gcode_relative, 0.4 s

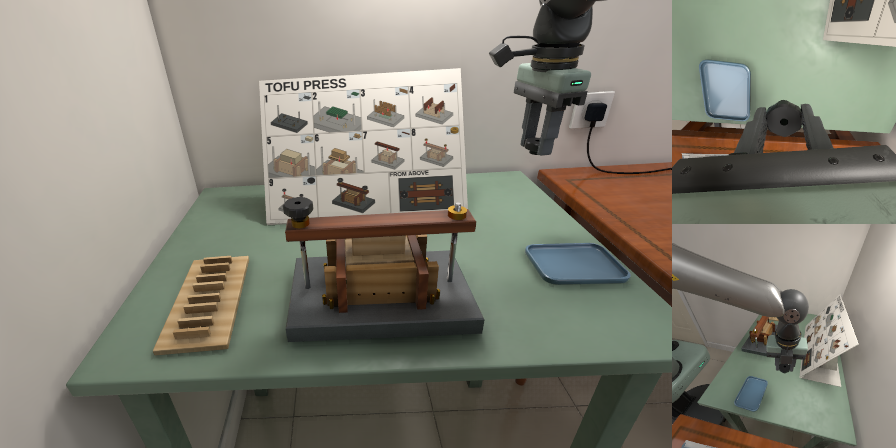R 602 44 932, 0 0 -100, 99 15 1, 37. Base. Camera -19 381 1156, 87 2 -50, -1 -100 -6

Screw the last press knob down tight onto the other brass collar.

G91 G1 X-36.8 Y39.0 Z30.0 A-0.2 B0.3 C14.8 S26.9
